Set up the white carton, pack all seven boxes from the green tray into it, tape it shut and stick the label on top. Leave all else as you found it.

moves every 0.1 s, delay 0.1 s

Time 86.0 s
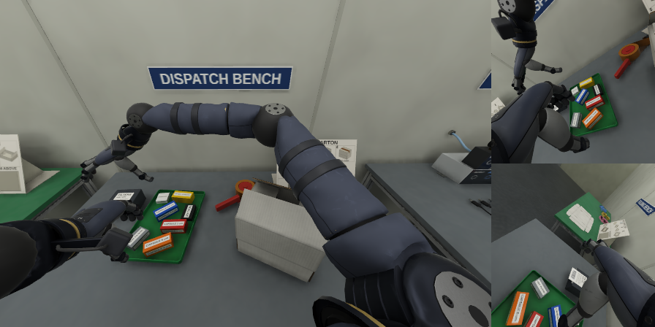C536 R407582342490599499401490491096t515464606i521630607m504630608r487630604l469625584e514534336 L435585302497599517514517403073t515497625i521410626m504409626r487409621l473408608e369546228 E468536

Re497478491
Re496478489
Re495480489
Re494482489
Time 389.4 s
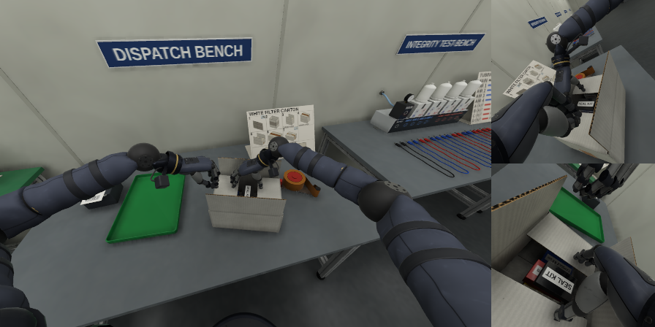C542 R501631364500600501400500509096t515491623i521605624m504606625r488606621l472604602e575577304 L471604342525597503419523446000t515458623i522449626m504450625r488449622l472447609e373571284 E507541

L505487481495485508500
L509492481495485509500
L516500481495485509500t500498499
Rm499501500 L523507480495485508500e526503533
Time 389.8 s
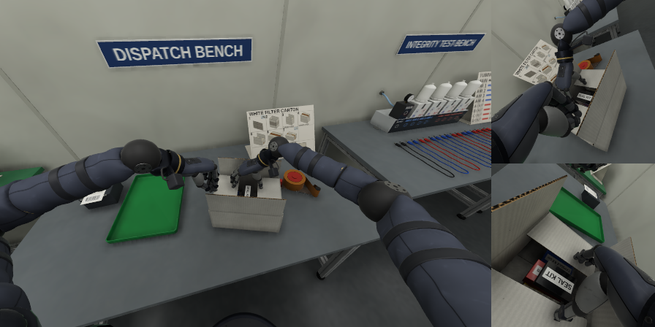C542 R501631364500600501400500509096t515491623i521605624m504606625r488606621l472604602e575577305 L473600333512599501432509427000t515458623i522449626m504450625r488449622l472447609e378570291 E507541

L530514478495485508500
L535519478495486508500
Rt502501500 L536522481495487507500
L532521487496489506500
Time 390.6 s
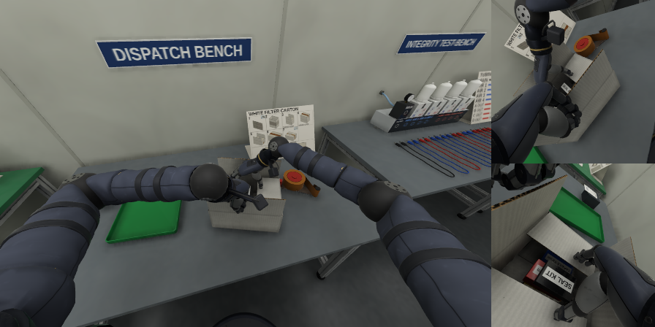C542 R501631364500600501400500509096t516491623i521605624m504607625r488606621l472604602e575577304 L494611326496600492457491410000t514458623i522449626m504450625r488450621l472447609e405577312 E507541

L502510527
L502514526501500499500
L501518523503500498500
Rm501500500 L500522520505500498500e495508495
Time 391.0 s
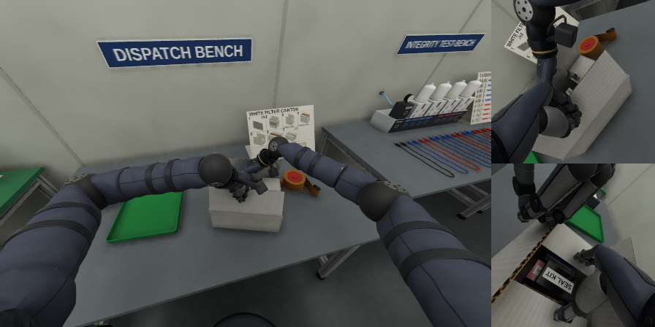C542 R501631364500600501400500509096t516491623i521605624m503607625r488606621l472604602e575577305 L495615337497600494457493410000t514458623i522449626m504451625r488452621l472447609e406580312 E507541

L499525515507500496500e491511491
L499528510510500495500
Rt501501500 L498530504512500494500
L498530499511500494500
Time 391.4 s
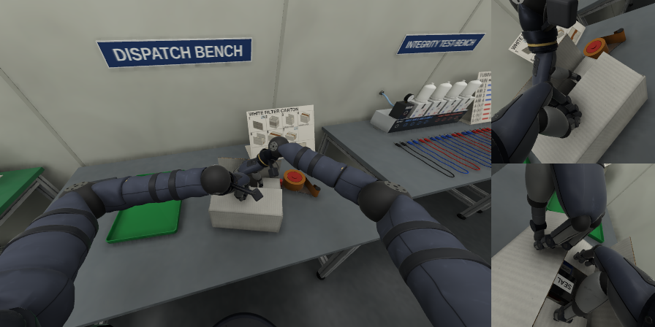C542 R501631364500600501400500510096t516491623i521605624m504607625r488606621l472604602e575577305 L496625343503600508457508410000t514458623i522450625m504451625r488450622l472447609e402586307 E507541

L499522497506500497500
hold
Lt502492498i499506498m500502499
Rm501499501 L500509499499501500500t503485495i498510496m500504498
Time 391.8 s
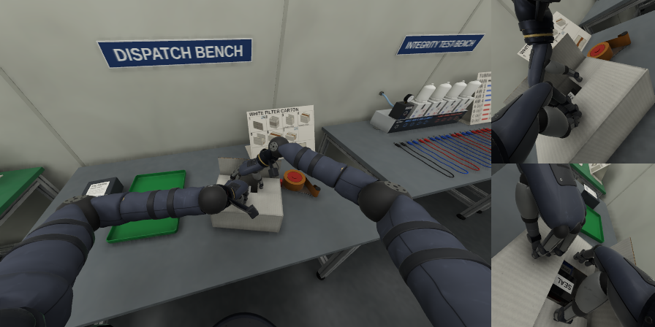C541 R501631365500600501400500510096t516491623i521605624m504607625r488606621l472604602e575578305 L495629344507598517458518411000t514456622i522448626m504450625r488450622l472447609e401589305 E507541

Lt503484493i498512495m500505497
L500509500499500500500t503484494
Rt500501501
L499508500m501505498
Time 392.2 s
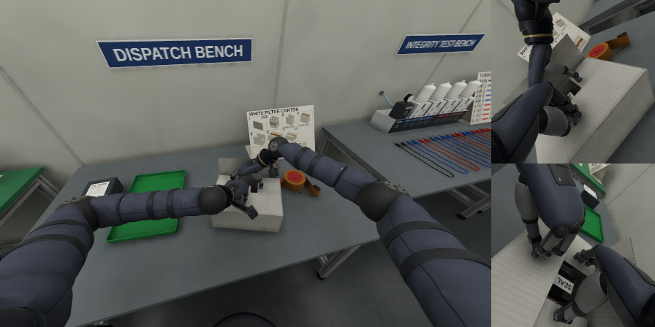C541 R501631364500600501400499510096t516491623i521605624m504607626r488606621l472604602e575578305 L496629343508598517458518411000t513454622i522449626m503450624r488450622l472447609e400589305 E507541

Rt500501500
Rm500499500 Lt504486494
hold
hold
hold
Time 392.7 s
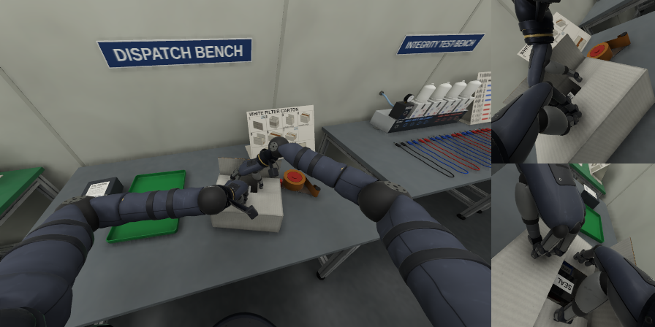C541 R501631364500600501400499510096t515491623i521605624m504606625r488606621l472604602e575578305 L495629343508598517458518411000t514453622i522449626m504449625r488450622l472447609e400589305 E507541

hold
hold
hold
hold
hold
Rm501499500
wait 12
Rm500498501
hold
hold
hold
hold
hold
hold
hold
hold
Rt501501501m500499500
R502503501
R502487501500501500500e505489502
R502464501501503500500t501501500
R501450501503506500500t500498500
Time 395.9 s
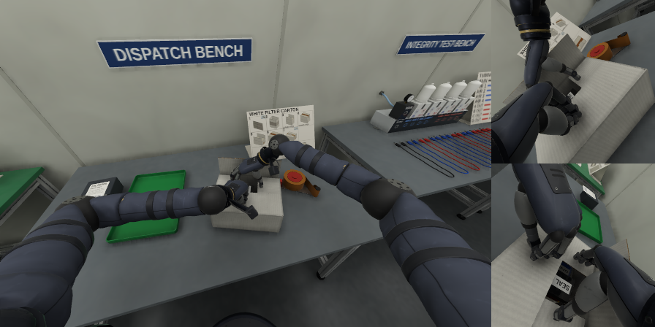C542 R501623364500600502401499512096t516492623i521605624m504606625r488606621l472604602e578573305 L496629343508598517458518411000t514453622i522449626m504449625r488450622l472447609e400589305 E507541

R501448501505510501500t499496500m500501500
R501454509506512501500e513473499
R501464519507512501500e503476502
R500478532507511501500e492486504
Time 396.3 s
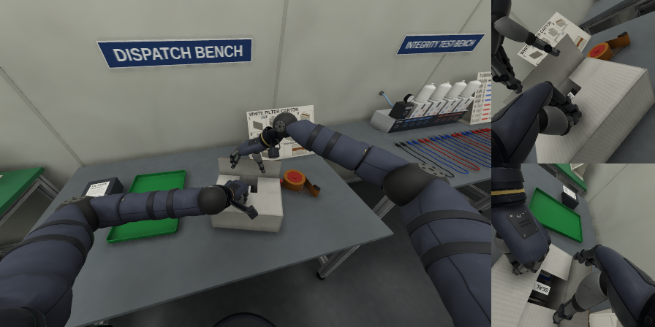C541 R501603368500599511404496528096t515488623i521605624m504606625r488606621l472604602e583561305 L495629343508598517458518411000t514453622i522449626m504449625r488450622l472447609e400589305 E507541

R500490543506511501500e482493506
R501498550506512501500e474497508
R501502552507512501500e470499508
R501515540507511501500
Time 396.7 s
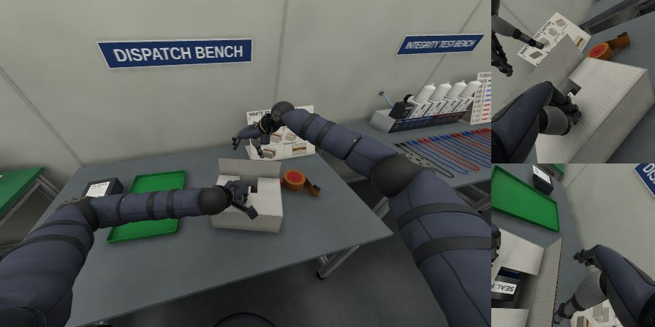C541 R502600389501598520411492544096t515488623i521605624m504606625r488606621l472604602e572560308 L495630343508598517458518411000t514453622i522449626m504449625r488450622l472447609e400589305 E507541

R501531522507511501500
R500530502504508501500
R499517485500503501500
R499511476497501500500
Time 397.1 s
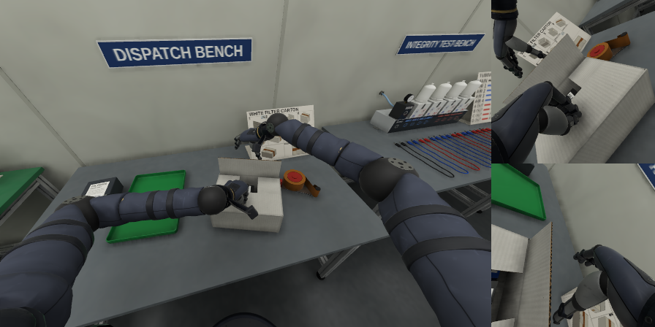C541 R501610391502597525416488553096t515488623i521605624m504606625r488607621l472604602e574564308 L495629343508598517458518411000t514453622i522449626m504449625r488450622l472447609e400589305 E507541

R498511475494500500500
R498515477491500501500e508502498
R498520479489500502500t505498500e505506498
R499525481490500504500t509496500e506512497
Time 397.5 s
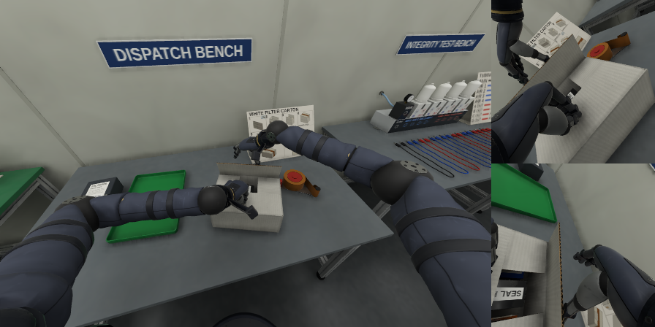C541 R501615380501599515416493554096t507491623i521605624m504606625r488607621l472604602e578565307 L496629343508598517458518411000t514453622i522449626m504449625r488450622l472447609e400589305 E507541

R500529484491500505500t512495500
R501532488494500506500t513496500
R501533494497501507500t512497500
R501525497499501505500t510499500
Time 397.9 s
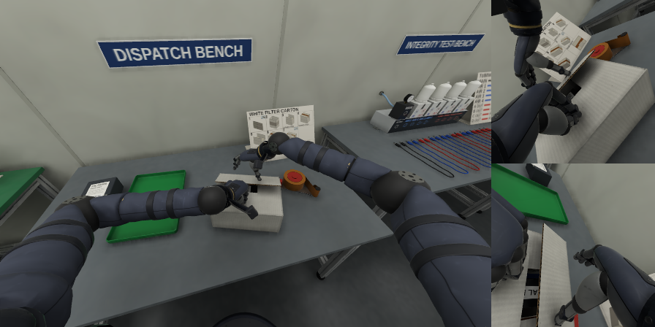C541 R500626375494600506417491555096t514485622i521605624m504606625r488607621l472604602e580572305 L495629343508598517458518411000t514453622i522449626m504449625r488450622l472447609e400589305 E507541

R501513499
Rt507501501
Rt506502501
hold
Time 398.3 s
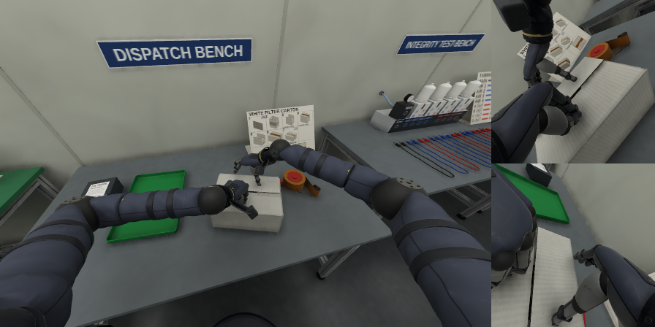C541 R500628374493600506417490555096t517486622i521605624m504606625r488607621l472604602e581574304 L495629343508598517458518411000t514453622i522449626m504449625r488450622l472447609e400589305 E507541

R500491503t506502501 L499495498
R500473506t505503501 L499477494
R500461508 L499462492e499482508
R500457507t501502501 L499457492e500477510
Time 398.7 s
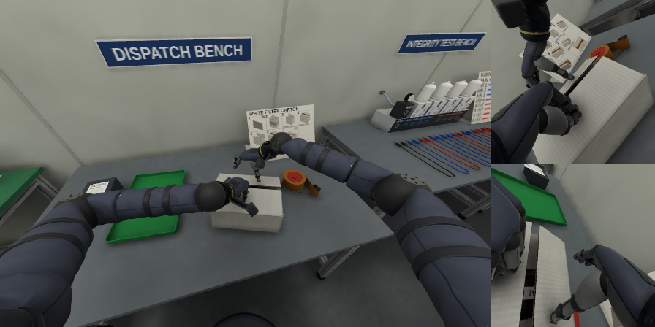C542 R500618376492600506417490555096t520488623i521605624m504606625r488607621l472604602e580569304 L495620341507598516458518411000t514453622i522449626m504449625r488450622l472447609e400585306 E507541

R500456507500500501500t499501500 L499456491
R501457507t496500500e496477504 L500457492
R501471505t495500500e498481502 L500471495
R500489502t496499500e498494501 L500489498
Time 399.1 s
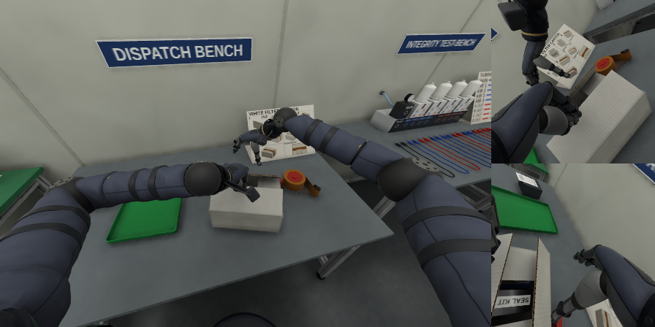C542 R500600379491599506417490555096t517489623i521605624m504606625r488607621l472604602e579560306 L495603338507598516458518411000t514453622i522449626m504449625r488450622l472447609e401576310 E507541

R500499501e499501500 Lt503487494
Lt502496498i499506498m500502499
Lt501502500i500502499m500501500
L500500500t501502500i500502499
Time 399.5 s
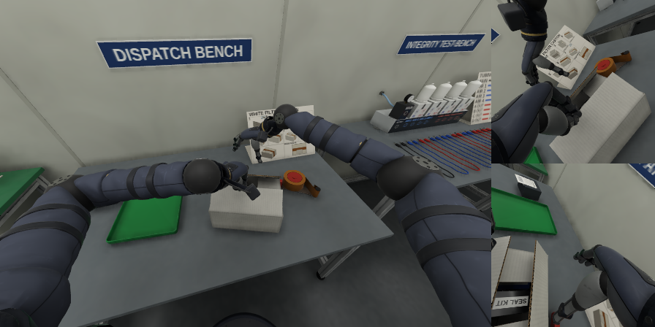C542 R500601379491599505417490555096t515488623i521605624m504606625r488607621l472604602e579561306 L495603338507598516458517411000t514455623i522449626m504449625r488450622l472447609e401577310 E507541

hold
R501500499 L501499499
hold
hold
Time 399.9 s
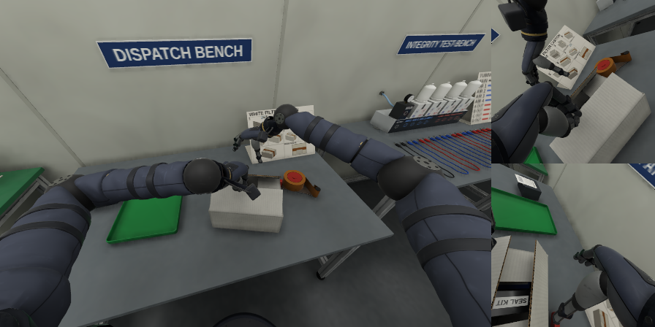C542 R501601379491599506417490555096t515488623i521605624m504606625r488607621l472604602e579561306 L495603337507598516458517411000t514456623i522449626m504450625r488450622l472447609e401577310 E507541

hold
B498500498
B489500486
B475501468
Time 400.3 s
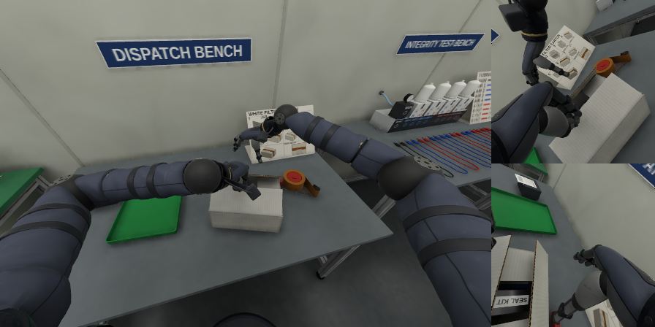C542 R501601378491599505417490555096t515488623i521605624m504606625r488607621l472604602e580561305 L495603337508599515458517411000t514456623i522449626m504450625r488449622l472447609e402576309 E507541

R503497496 L502498496 B463501454
L504497494 B458502449
R501496494 B460502450
B469501461
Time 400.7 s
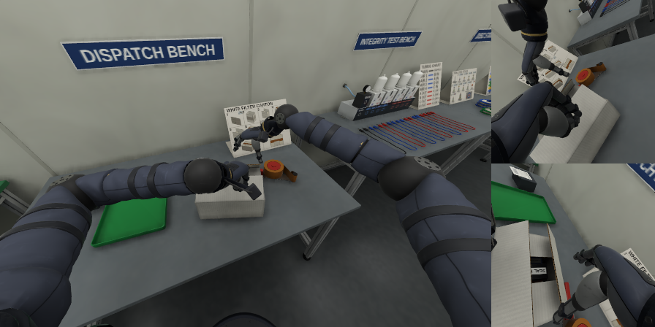C541 R501600379491599506417489555096t515488623i521605624m504606625r488607621l472604602e579561307 L495603338507598516458518411000t514456623i522449626m504450625r488450622l472447609e401577312 E507541

B484500481
R496504506 L497503505 B500500492
L497502504 B514500487
R500502503 B528499473
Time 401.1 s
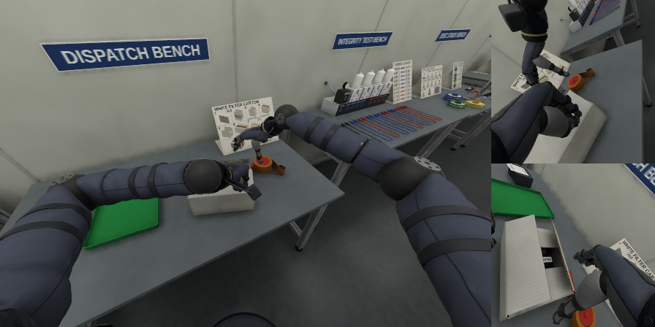C541 R501601379491599506417490555096t515488623i521605624m504606625r488607621l472604602e580561307 L495603338508598516458518411000t514457623i522449626m504450625r488450622l472447609e402577311 E507541

R504501502 L503501502 B540498460
L505502503 B549498452
B556497447
R500501501 B560497443
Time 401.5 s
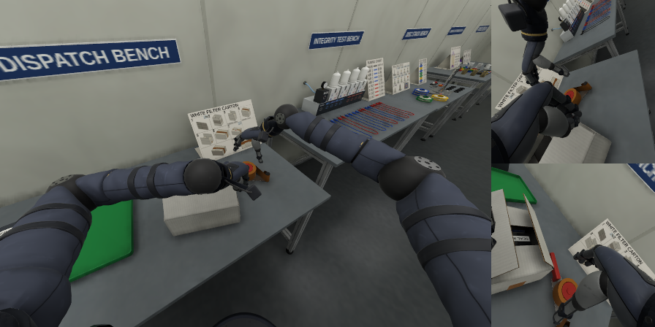C542 R501601379491599506417490555096t515488623i521605624m504606625r488607621l472604602e579561306 L495603338507598516458517411000t514457623i522449626m504450625r488450622l472447609e402577310 E507541

B560497445
B556497448
B550497453
B541498462
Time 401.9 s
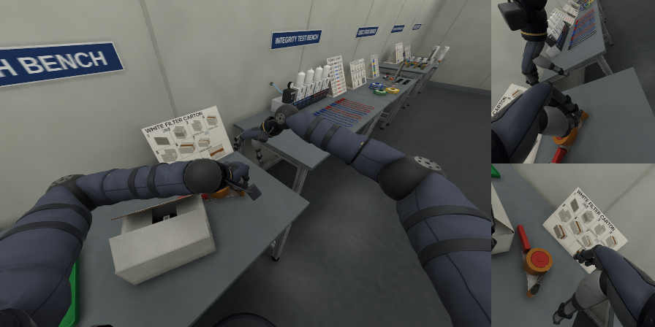C542 R501601378491599505417490555096t515488623i521605624m504606625r488607621l472604602e579561305 L495603337507599515458517411000t514457623i522449626m504450625r488449622l472447609e401577309 E507541

B530499474
B517499486
R497498497 L497498496 B505499498
R497498496 B500499512
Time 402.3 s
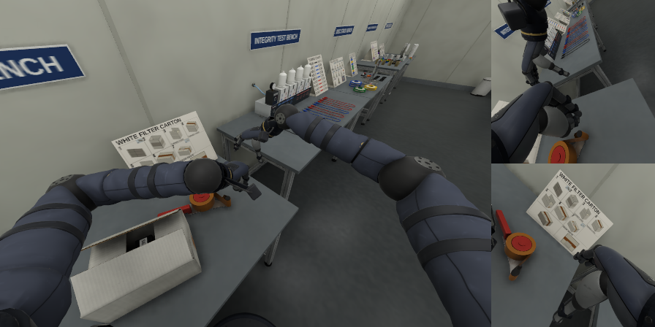C542 R501601378491599505417490555096t515488623i521605624m504606625r488607621l472604602e579561305 L495603337507599515458517411000t514457623i522449626m504450625r488449622l472447609e401576309 E507541

B499499525
B500499537
R499501502 L499501502i500501500 B500499548
R498500501 B500499557
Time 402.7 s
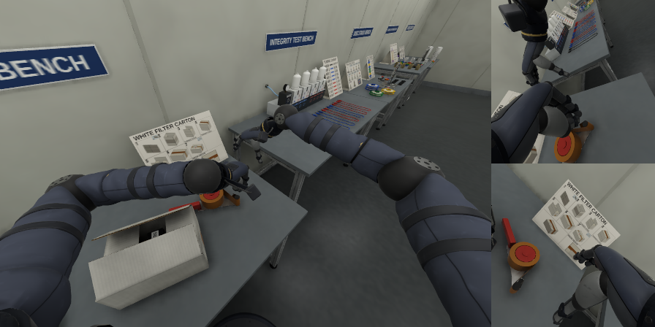C542 R501601378491599506417489555096t515488623i521605624m504606625r488607621l472604602e579561306 L495603337507599516458517411000t514456623i522448626m504450625r488449622l472447609e401577310 E507541

L498499499 B500499565
B500499570
R499500500 Li499502499 B500499573
B500499574
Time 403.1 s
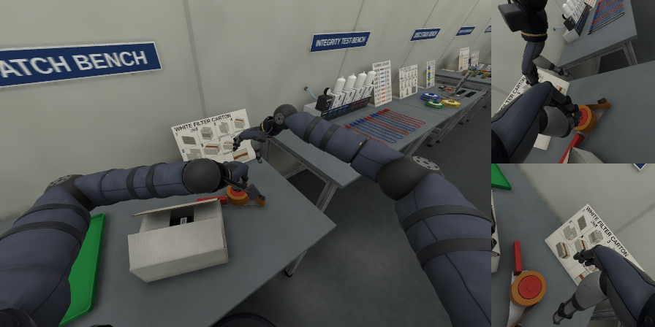C542 R500601379491599506417490555096t515488623i521605624m504606625r488607621l472604602e579561306 L495603338507598516458517411000t514457623i522448626m504450625r488450622l472447609e401577310 E507541

R500500500 B500499572
B500499567
L500500499 B500499560
B501499552
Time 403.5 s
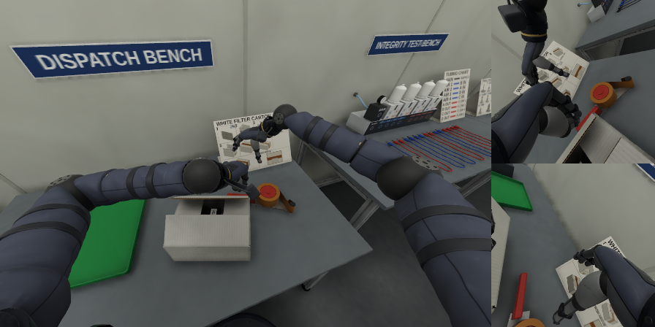C542 R500601379491599506417490555096t515488623i521605624m504606625r488607621l472604602e579561306 L495603337508598516458517411000t514457623i522448626m504450625r488450622l472447609e401577310 E507541

R502500500 B501499542
B501499530
R502500500 L502500500 B500499517
R503499499
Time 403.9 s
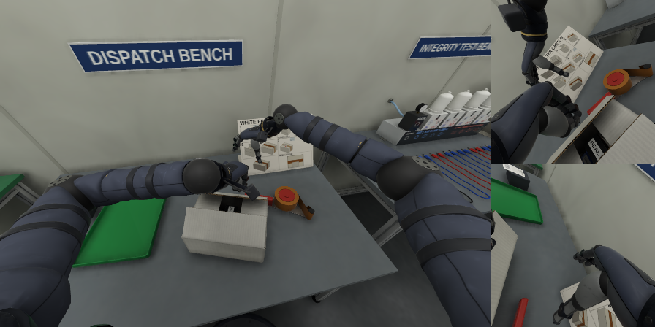C542 R501601379491599506417490555096t515488623i521605624m504606625r488607621l472604602e579561306 L495603337508598516458517411000t514457623i522448626m504450625r488450622l472447609e401577310 E507541

hold
hold
hold
hold
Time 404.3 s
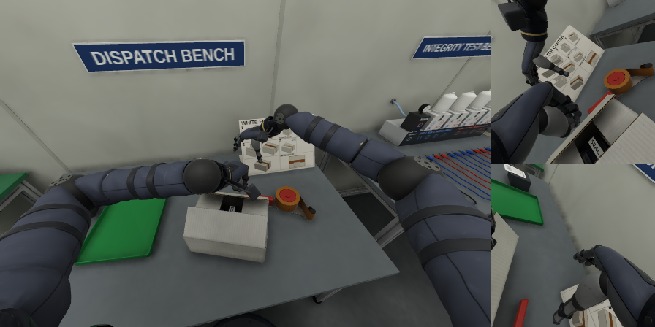C542 R501601378491599506417490555096t515488623i521605624m504606625r488607621l472604602e579561306 L495603338507598516458517411000t514457623i522448626m504450625r488450622l472447609e401577310 E507541

hold
hold
Lt500500499i500502500
hold
hold
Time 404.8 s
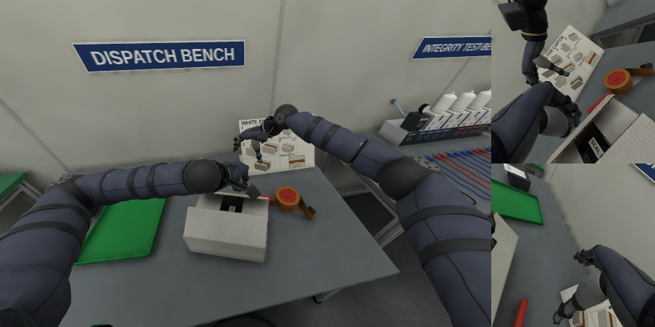C542 R501601379491599506417490555096t515488623i521605624m504606625r488607621l472604602e579561306 L495603338507598516458517411000t514457622i522448626m504450625r488450622l472447609e401577310 E507541

Ri500501500 Lt500499500 B500500500
Rt500495498i500507497m500503498r500501500
Rt499487494i500515492m500511494r500507497l499504498
Rt500481488i500520486m500516489r500514492l499509494
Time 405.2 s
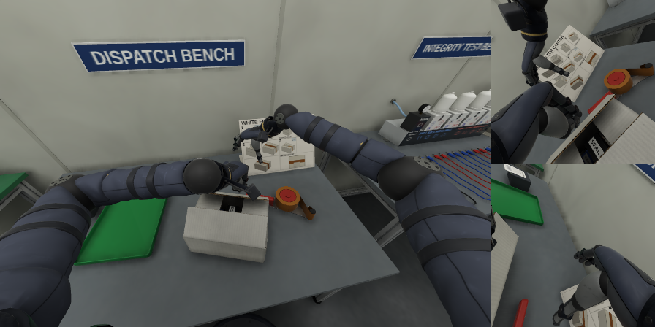C542 R501601378491599506417490555096t515482621i521613621m504611623r488609621l472605602e579561306 L495603338507598516458517411000t514457622i522449626m504450625r488450622l472447609e401577310 E507541

Rt499482486i500517487m500516488r500516489l498517486
Rt501488490i500510491r500515488l498517484
Rt500495494i500504495m500508493
Rt498498498r500506494l499505494
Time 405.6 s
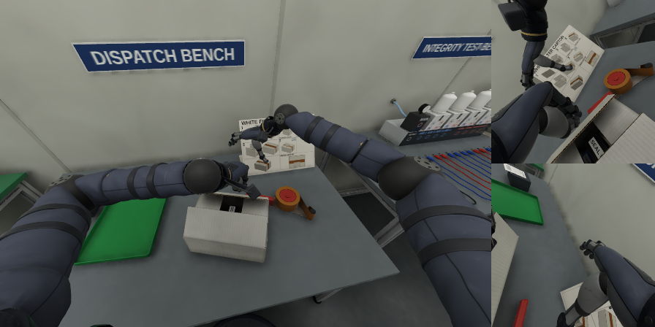C542 R501601378491599506417490555096t515464607i521629608m504627611r488628607l470623586e579561306 L495603338507598516458517411000t514457622i522449626m504450625r488450622l472447609e401577310 E507541

Rt499499499r500503497
R507505498500503500500t500503503i500498502m500499501r500497503l501497503
R522517493499510499500t501504503i500498502l501497504 Li499502499
R535527488498516498500t501501500i500499501m500499501r500499501l501499501
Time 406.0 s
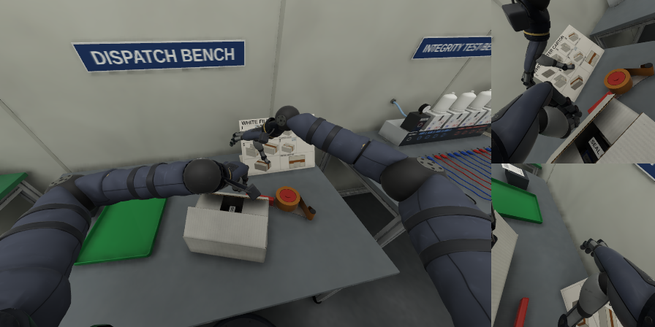C542 R505604377492600506421491561096t515466609i521628608m504629609r488627608l470622587e584562304 L495603337508598516458517411000t514457622i522449626m504450625r488450622l472447609e402577310 E507541

R541530486498518499500t500502501i500499500r500499501l500499501
R541531486497518499500t500510506i500495503m500497501
R540531487497518498500t500502503i500498503m500497503e528505483
R539530487498518498500t500504503i500499502m500498502l500502498e526504483
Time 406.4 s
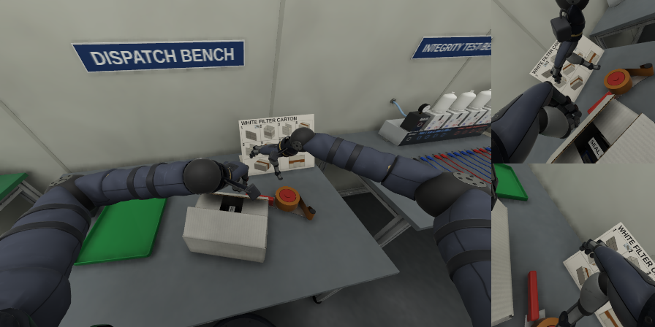C542 R523618371496600504441495580096t515472613i521625611m504626611r488626608l471619590e599565296 L495603338507598516458517411000t514457622i522449626m504450625r488450622l472447609e401577310 E507541

R539530487498518498500t500495497i500501500m500500501
R539531487497518498500t500497498
R540530488497518498500
R533525489498515498500
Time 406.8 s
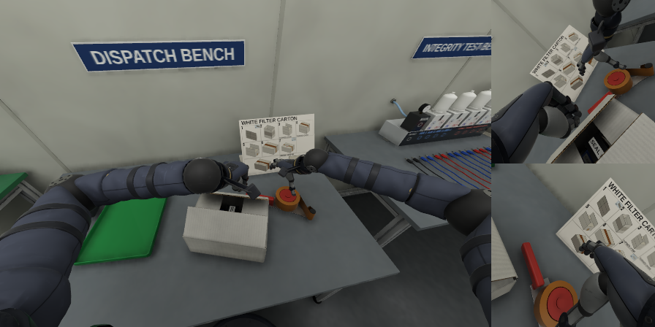C542 R541631365499600501465499594096t515468611i521626611m504626612r488626609l471621588e608569288 L495603338507598516458517411000t514457622i522449626m504450625r488450622l472447609e401577310 E507541

R517513494499508499500
hold
hold
hold
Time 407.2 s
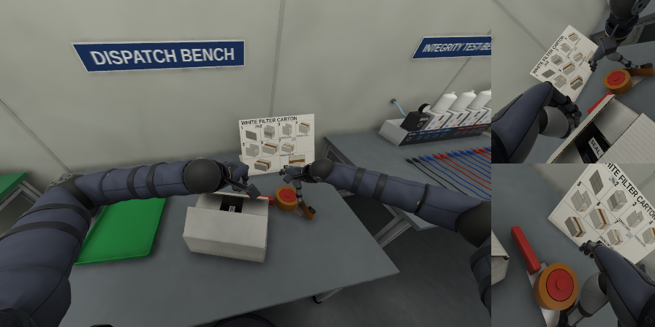C542 R545635364500600500472500596096t515468611i521626611m504626612r488626609l471621588e611571286 L495603338507598516458517411000t514457622i522449626m504450625r488450622l472447609e401577310 E507541

hold
R500522501
R500542502e492518502
R500543502e491518502
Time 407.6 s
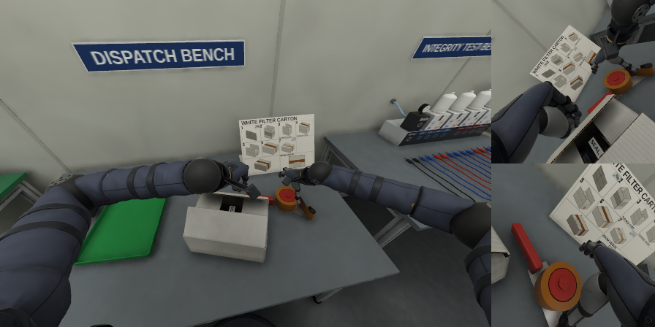C542 R545644364500600500472500596096t515468611i521626611m504626612r488626609l471621588e609575287 L495603338507598516458517411000t514457622i522449626m504450625r488450622l472447609e401577310 E507541

R500533501e493517500
R500525499e495512500
R500516499
R500507500
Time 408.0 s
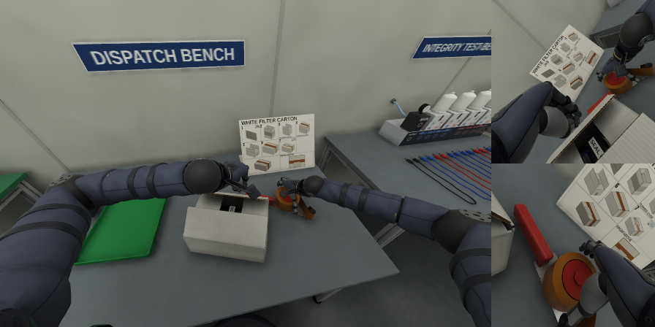C542 R545655364500600500472500596096t515468611i521626611m504626612r488626609l471621588e606580287 L495603338507598516458517411000t514457622i522449626m504450625r488450622l472447609e401577310 E507541

hold
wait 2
Rt500504503i500495504m500495504r500495504l501495505
hold
Rt500504503i500495504m500495504r500495504l501496504
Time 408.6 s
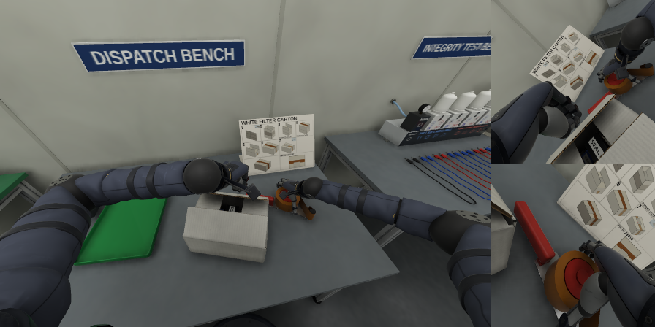C542 R545656364500600500472500596096t515470612i521623613m504624614r488623611l471619591e606581287 L495603338507598516458517411000t514457622i522449626m504450625r488450622l472447609e401577310 E507541

Ri500495504m500495504r500495504l500496504
Rt500502501i500495504m500495504r500495504l500496504
Rt500502501i500494504m500495504r500494504l500495504
Rt500503502i500493504m500495503r500494504l500495504
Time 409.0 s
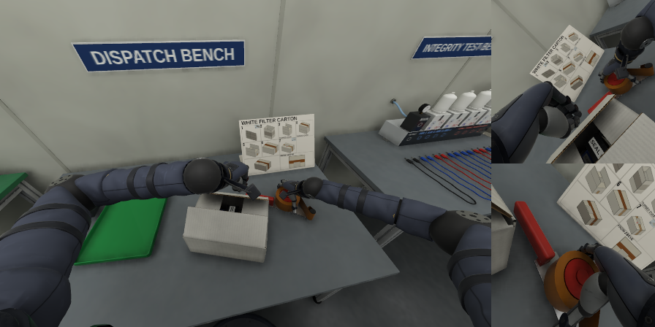C542 R545656364500600500472500596096t515474615i521617618m504617619r488617616l472613596e606580287 L495603338507598516458517411000t514457622i522449626m504450625r488450622l472447609e401577310 E507541

Rt500504502i500499500m500494503r500494503l500496503
Rt500504503m500494503r500494503l500496503
R500501499t500504503m500495503r500494503l500493505
Rt500504503m500496503r500495502
